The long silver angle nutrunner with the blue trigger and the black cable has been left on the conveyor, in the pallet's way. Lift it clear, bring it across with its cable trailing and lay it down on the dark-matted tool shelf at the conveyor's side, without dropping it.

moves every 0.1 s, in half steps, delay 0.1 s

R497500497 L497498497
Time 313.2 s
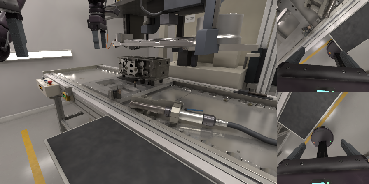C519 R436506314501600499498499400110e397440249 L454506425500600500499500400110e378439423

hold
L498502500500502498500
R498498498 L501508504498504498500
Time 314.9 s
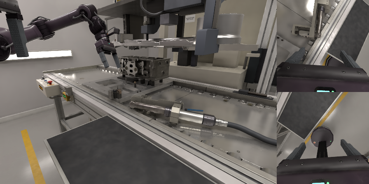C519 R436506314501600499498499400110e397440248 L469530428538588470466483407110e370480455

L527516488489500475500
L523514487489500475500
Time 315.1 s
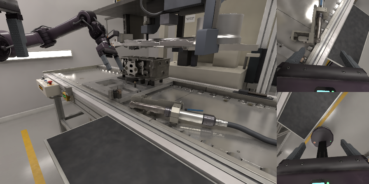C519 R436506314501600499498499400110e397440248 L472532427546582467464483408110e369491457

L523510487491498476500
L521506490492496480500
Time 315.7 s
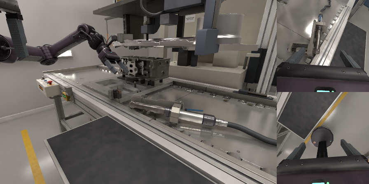C519 R436506314501600499498499400110e397440248 L480535424565566461463482409110e366516457

L503498497
L501498496498498498500
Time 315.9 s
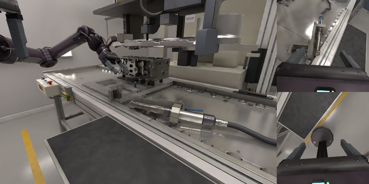C519 R436506314501600499498499400110e397440249 L480535424566564462464483408110e366518456

hold
hold
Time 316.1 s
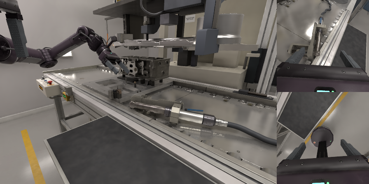C519 R436506314501600499498499400110e397440249 L480535424567564462464482408110e366518456

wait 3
L495496497
L493496496
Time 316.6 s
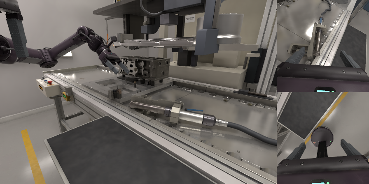C519 R436506314501600499498499400110e397440249 L480535424567564462464482408110e366519456

hold
hold
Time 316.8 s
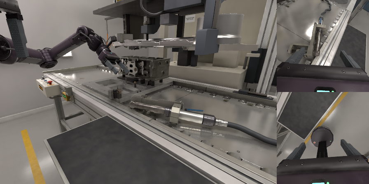C519 R436506314501600499498499400110e397440249 L480535424567564462464482408110e365519456

hold
R491500484e488494489 L519508488503502505500
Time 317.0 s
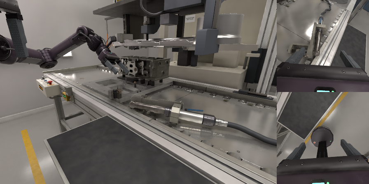C519 R436506314501600499498499400110e397440249 L480535424567564462464482408110e365519456

R484500470e474490478 L536518483508502510500
R485500466e472492478 L535516491510500510500
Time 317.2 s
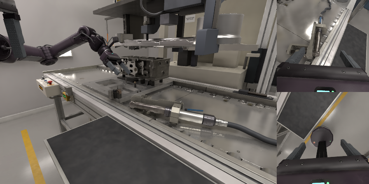C519 R435506311501600499498499400110e394439246 L484537422564567463464483408110e368506458

R486500470e477496485 L524514495506500510500
R487498475e480496487 L522514493504502509500
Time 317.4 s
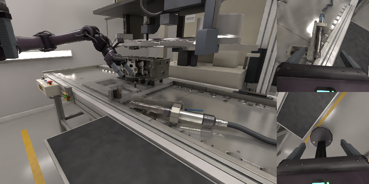C519 R434507309501600499498499400110e393438244 L487538422562570465465485408110e368497458

R488498479e480496487 L525514489505502507500
R491498477 L527512490507502508500
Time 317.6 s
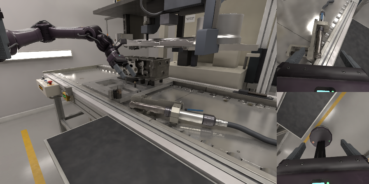C519 R433506306501600500498500400110e389438242 L490541421559573465464485408110e374480455

R488498473 L530516486506502510500
R483498457e467498474 L549526480511502515500
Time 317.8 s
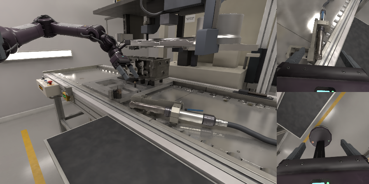C519 R432506303501600499498499400110e387438239 L494543420555576467464486408110e380475451

R478498444e454498467 L570538472514502519500
R481498449e465504472 L577548468514504519500
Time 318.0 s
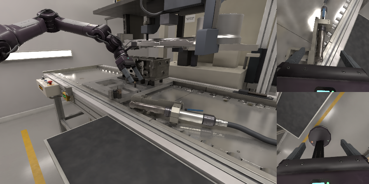C519 R429506297501600499498499400110e382438235 L502547417549582470464488407110e393469444

R487500466 L572556473512502519500
R493500486 L562562479511502515500
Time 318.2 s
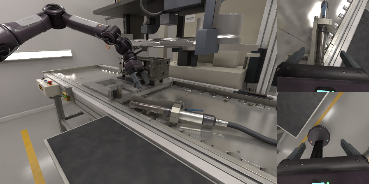C519 R428506294501600500498500400110e380439234 L508552414544586473464489407110e400468439

L553566481508502510500
L538556486
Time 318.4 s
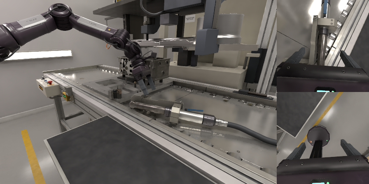C519 R428506293501600500498500400110e379439233 L517561411538590476463491407110e415472428

L521538490
L507516495
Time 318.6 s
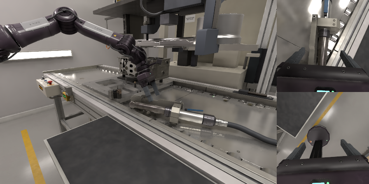C519 R428506293501600499498499400110e379439233 L519565410537590476463491407110e417475426

hold
hold
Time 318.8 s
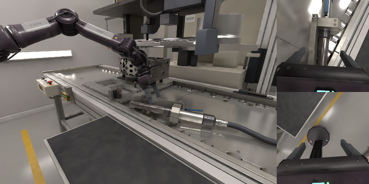C519 R428506293501600499498499400110e379439233 L520567410538590476463491407110e419476425

hold
hold
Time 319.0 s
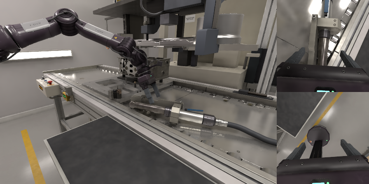C519 R428506293501600499498499400110e379439233 L520567410538590477463491407110e419476425

R498500498
R497500495 L498498500
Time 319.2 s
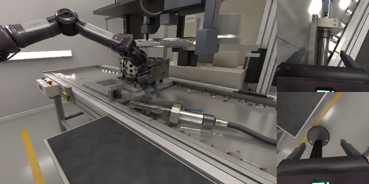C519 R428506293501600499498499400110e379439233 L520567410538590477464491407110e419476425

R495498495 L498498502
hold
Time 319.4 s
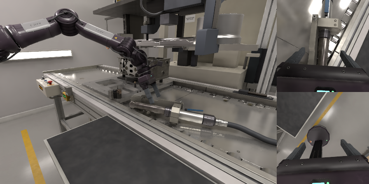C519 R428506293501600499498499400110e379439233 L520567410538590477464491407110e419476425

hold
hold
L481484504499500496500
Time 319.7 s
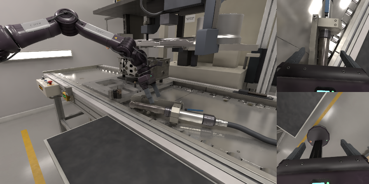C519 R428506293501600499498499400110e379439232 L520567410538590477464491407110e419476425

L462470512496498491500
L443456518491496486500
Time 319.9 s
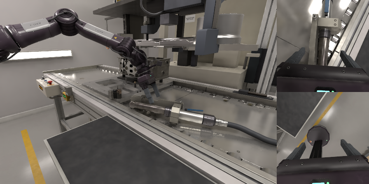C519 R428506293500600499498499400110e379439232 L518565411540589476464491407110e414474430

L428448519489498483500
L422444522487498483500
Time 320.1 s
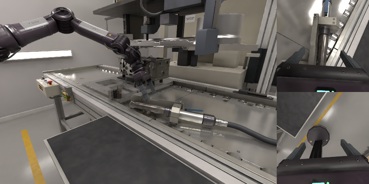C519 R428506293501600499498499400110e379439232 L511560414545585473464490407110e403472439

L423446524487498483500
L427450523487498483500
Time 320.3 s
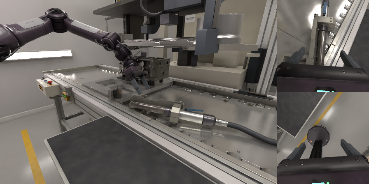C519 R427506293501600499498499400110e379439232 L502554416551580470464488407110e390474447

L430452521487496483500
L438456519491496486500e406596547
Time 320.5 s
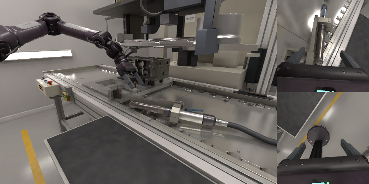C519 R428506293501600499498499400110e379439232 L497550418556576467465486408110e384477451

L449460516492498488500e432624532
L454464512492500490500e457648511
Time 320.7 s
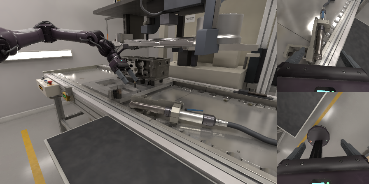C519 R428506293501600499498499400110e379439232 L490545420561571465465485407110e372488457

L459470509494500490500e474628496
R498500498 L464476513495498493500
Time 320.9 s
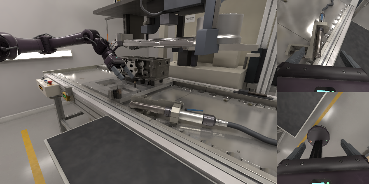C519 R428506293501600499498499400110e379439232 L484540422565566463464483408110e366512457

L475486511
L487494505498500500500
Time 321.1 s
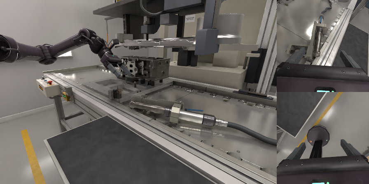C519 R428506293501600499498499400110e379439232 L481538423567564462464483408110e364517456

hold
hold
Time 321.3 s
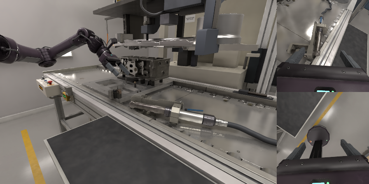C519 R428506293501600499498499400110e379439232 L480537424567564462464482408110e364518456

hold
hold
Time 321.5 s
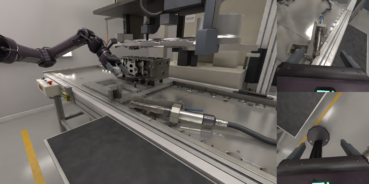C519 R428506293501600499498499400110e379439232 L480537424567564462464482408110e364518456

L498500498
L500502500500500502500e506496501
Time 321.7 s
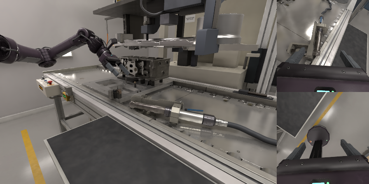C519 R428506293501600499498499400110e379439232 L480538424567564462464482408110e364518456

L502506500500498502500e510500500
L504508501498498502500e511504498
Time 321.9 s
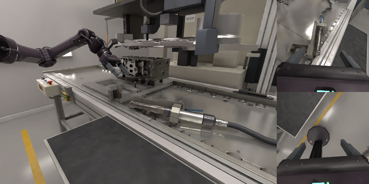C519 R428506293501600499498499400110e379439232 L481538424566564462465482408110e365518456

L506512499497498503500e517506498
L507514497497498505500e519504498
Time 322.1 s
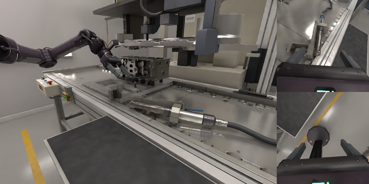C519 R428506293501600499498499400110e379439232 L482540424566565461466480408110e366519456

L509516496497500505500e523506497
L510518494499500506500e526508495
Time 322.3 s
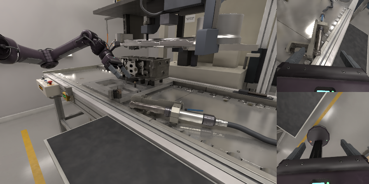C519 R428506293501600499498499400110e379439232 L483541424565566461467478408110e367520456

L512518492499500506500e526504495
L512518490499500506500e528502496
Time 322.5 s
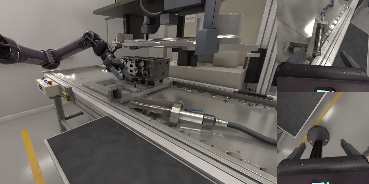C519 R428506293501600499498499400110e379439232 L485544423563567460467477409110e371521455

L515518489498502508500e532506493
L515518487500502508500e534502493
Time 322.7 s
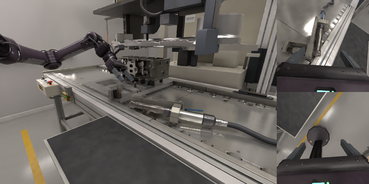C519 R428506293501600499498499400110e379439232 L487547422560569459467475409110e375521454

L516514485503502507500e536496494
L516512485505504507500e539496492
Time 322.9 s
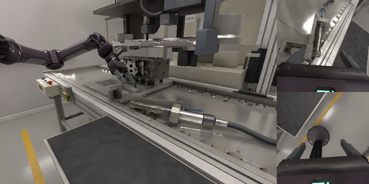C519 R428506293501600499498499400110e379439232 L489549421558571459467475409110e378521454

L516510485505504507500e541494491
L516508485505504507500e541490491
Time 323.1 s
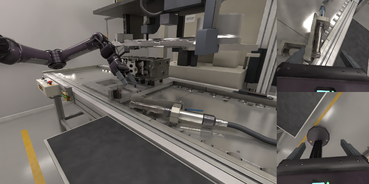C519 R428506293501600499498499400110e379439232 L491550420556572460466475409110e380520453

L515506487507504508500e539488490
L514502491509502506500e539486490
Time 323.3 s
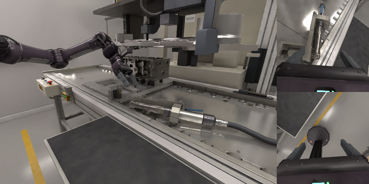C519 R428506293501600499498499400110e379439232 L493551418552576460466476409110e386518452

L512498492509502506500e535488489
L511496496509502506500e535484489
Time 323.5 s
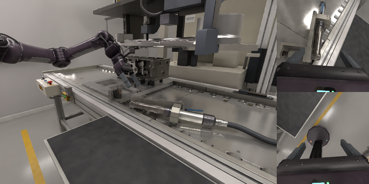C519 R428506293501600499498499400110e379439232 L494551418551578462466478409110e388518451

L510496500509502504500e528480492
L508494500509502504500e526482491
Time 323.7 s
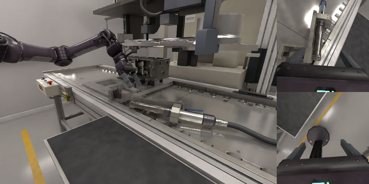C519 R428506293501600499498499400110e379439232 L496551418548580464465480408110e391516451

L506494501507502504500e522484493
L504494501506500501500
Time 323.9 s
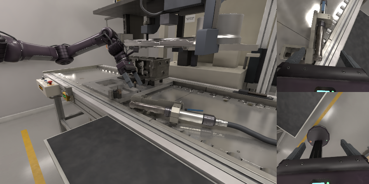C519 R428506293501600499498499400110e379439232 L497551418547582467465483408110e395513450

L502494502506500501500
L500494500e511490496
